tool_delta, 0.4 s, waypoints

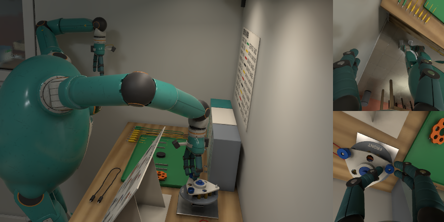R 132 591 1116, 0 100 0, -31 0 95, 24, tips 0 -21 145, 12 20 147, -12 20 147. L -315 393 1760, 0 100 0, 34 0 -94, 126, tips 0 75 145, 12 -74 147, -12 -74 147. Base. Camera 691, 2 31 95, 100 -7 0

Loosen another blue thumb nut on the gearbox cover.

R499501500500500480486t500507500i500495500m500492500 L500500500 B500500500
